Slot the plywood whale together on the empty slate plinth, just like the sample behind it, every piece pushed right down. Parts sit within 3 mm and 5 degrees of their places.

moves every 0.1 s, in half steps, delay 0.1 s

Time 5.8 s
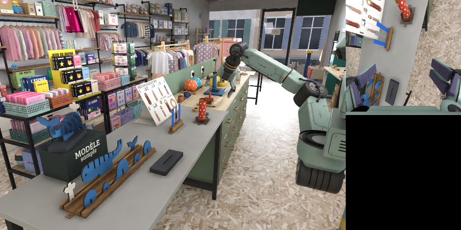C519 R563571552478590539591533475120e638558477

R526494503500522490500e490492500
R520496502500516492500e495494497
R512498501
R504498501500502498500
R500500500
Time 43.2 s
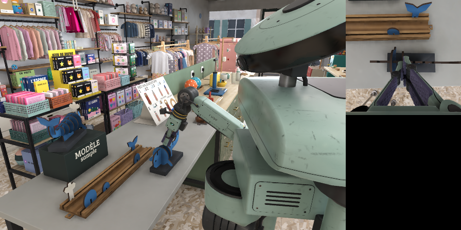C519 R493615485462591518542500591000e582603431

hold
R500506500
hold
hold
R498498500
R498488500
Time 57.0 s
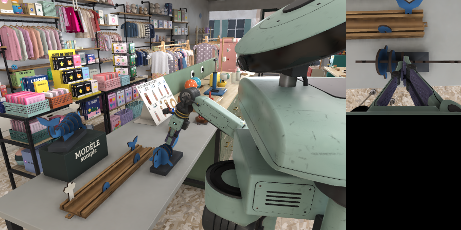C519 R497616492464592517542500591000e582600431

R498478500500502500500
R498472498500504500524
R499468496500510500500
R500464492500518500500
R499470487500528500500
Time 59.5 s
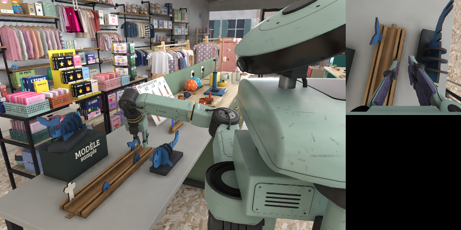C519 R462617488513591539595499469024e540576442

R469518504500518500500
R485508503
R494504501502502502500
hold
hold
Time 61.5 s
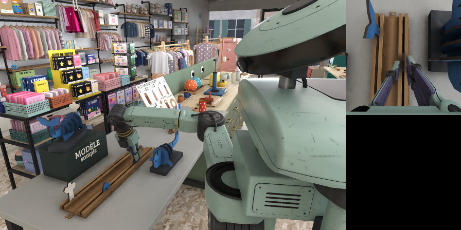C519 R457630487516591538592500461006e535578442

hold
hold
hold
hold
hold
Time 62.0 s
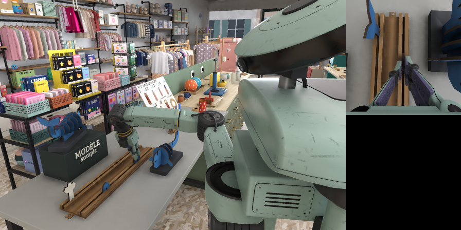C519 R457630487516591538592500461005e535578442

R500486500
R500468500
R502448500500498500500
R504438501500496500500
R511438504500490500500
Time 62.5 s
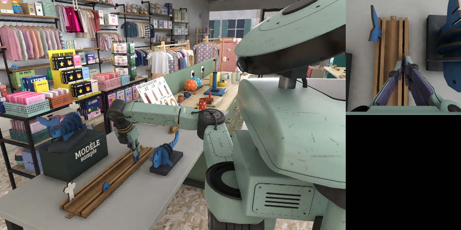C519 R457620488515591538593500463005e535574441

R519448506500482498500
R527466508500474500500
R533478509500466500500
R536484512500462500500
R536484512500462500500
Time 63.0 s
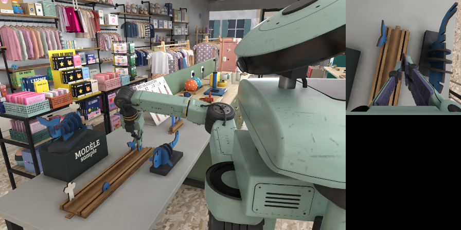C519 R464612489507591541599500484005e547570439

R535486509498464500500
R537486510498462500500
R539486510500462500500
R536486512500462500500
R537488510500462500500
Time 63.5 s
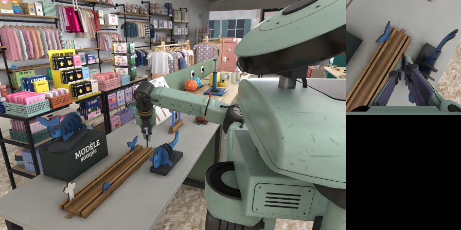C519 R473608492493591541598500518005e562572437

R537486510500462500500
R537486510500462500500
R537486510500462500500
R538486512500462500500
R537488510498462500500
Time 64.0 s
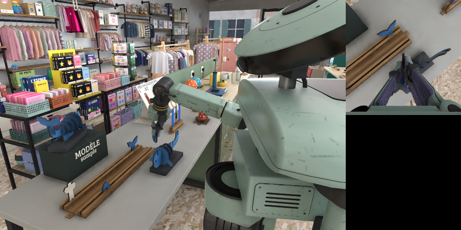C519 R483604495479591536586500551005e573577433

R537486510500462500500
R537486510500462500500
R537486510500462500500
R537488510500462500500
R535488509500464500500
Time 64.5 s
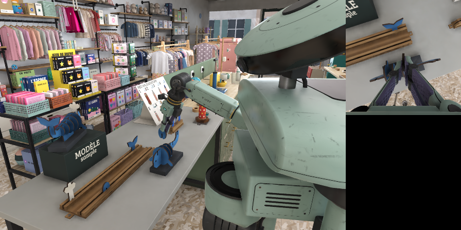C519 R494600498467591525560500580005e579581431

R531488509500468500500
R525490505500474500500
R518494504500482500500
hold
R502500500500498498500
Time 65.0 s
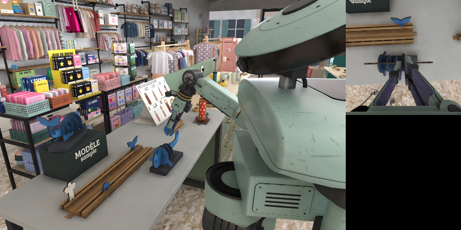C519 R500598499462591518543500590005e580583431

R500500500
hold
R500502500
R500510500
R500522500
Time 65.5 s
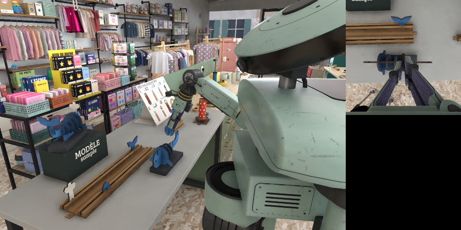C519 R500599499463591518542500591005e580583431

R500540500
R500554500
R500558500
R498550500e504548503
R500536500
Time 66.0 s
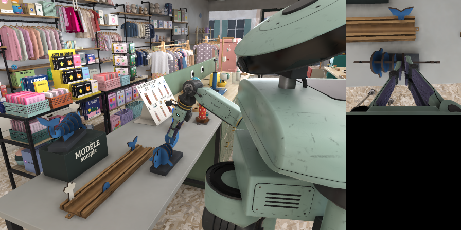C519 R500611499463591518543500590005e582591431

R500526500
R500516500e500518502
R500510500e497520504
hold
R500508500
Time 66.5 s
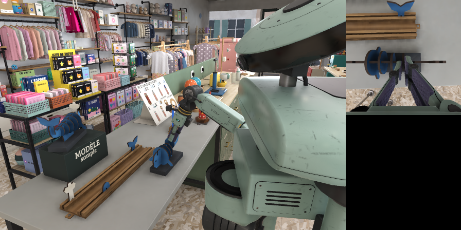C519 R500615499463591518543499590005e582596431

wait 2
R500504500
R500500500
R500496500
R498490500
R498488500
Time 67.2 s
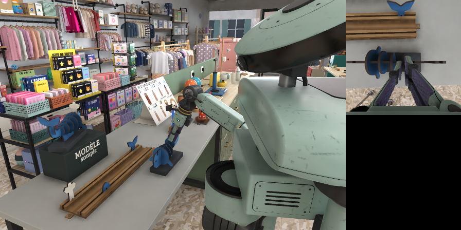C519 R500613499463591518543500590005e582595431

R500490500
hold
hold
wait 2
R498502500
R498504500
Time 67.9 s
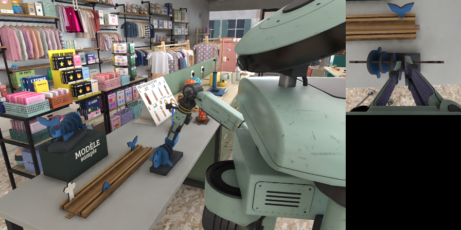C519 R499613499463591518543500590005e582595432

R500506500
R500508500
R500508500
R500508500
R500508500
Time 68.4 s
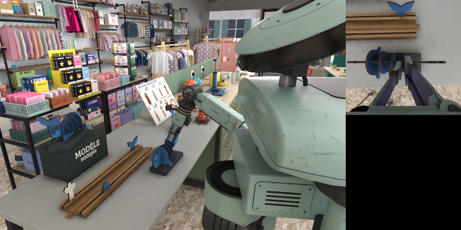C519 R499615499463591518543500590005e582596431

R500508500
R500510500
R500510500
R500510500
R500510500
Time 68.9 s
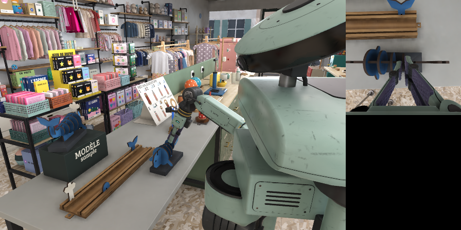C519 R499617499463591518543500590005e582597431

R500510502
R500506502500500500514
R502504500500500500508
hold
hold
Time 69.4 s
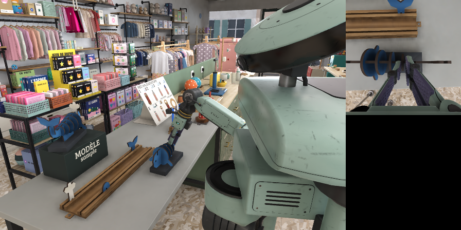C519 R500618499463591518543500590013e583598431

R498500500
R498494500
R498490500
R500486498
R502488498
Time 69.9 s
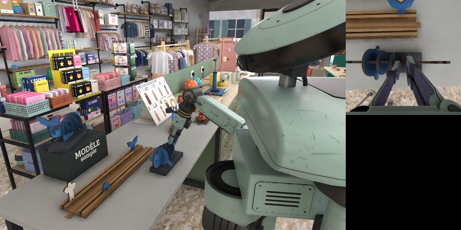C519 R500616499463591518543500591014e582597431

R502492500
hold
hold
R500500500500500500492
hold
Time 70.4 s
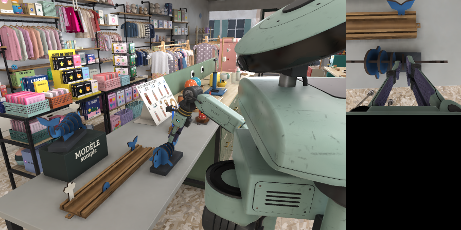C519 R500615499463591518543500591013e582596431

hold
hold
R500502500500500500495
R500504500
R500508500
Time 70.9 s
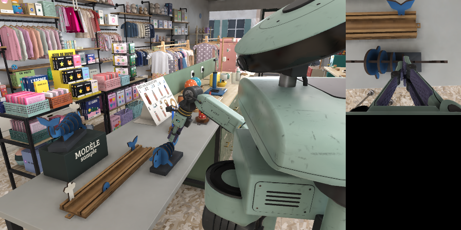C519 R500616499463591518543500591000e582597431

R500512500
R500512500e496520499
R500510500e497524505
hold
R500506500
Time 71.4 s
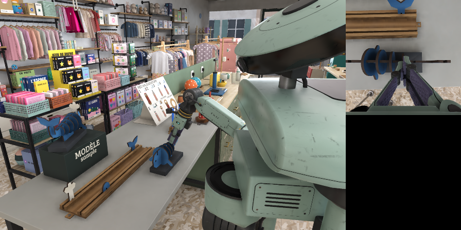C519 R500618499463591518543500590000e582600431

hold
hold
R500498500
R498488500
R498476500
R498468498500500500524
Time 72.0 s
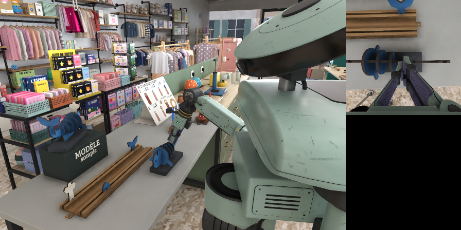C519 R500616499463591518542500591000e581599432

R493462492500504500500
R484462487500512500500
R473470474500520500500
R461480463500526500500
R454492456500530500500
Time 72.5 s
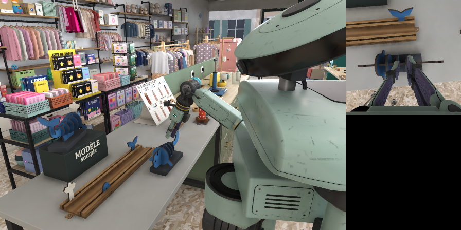C519 R494607493466591522554500584024e580593432

R447500450498534500500
R445504450498536500500
R447506450500536500500
R446506448500538502500
R447508450498536502500
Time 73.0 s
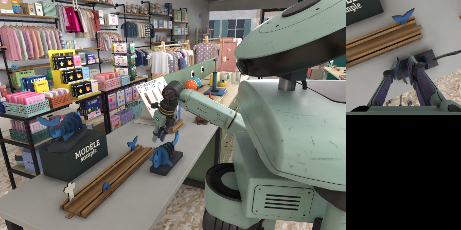C519 R480608480475591532578500562024e575587434

R445510450498538500500
R448512448500536500500
R448512448500536500500e443478519
R447512450498536500500e439476518
R445514450498536500500e432454510
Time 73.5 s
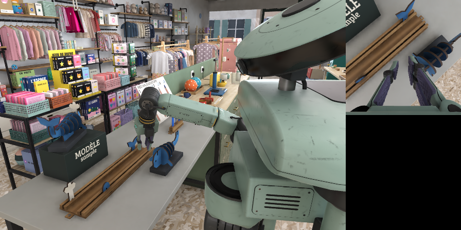C519 R466611466487592538595500533024e561580439

R448514448500536500500e434448504
R448514448500536500500e427462505
R448516448500538502500
R447518450498536502500
R446520448498536500500
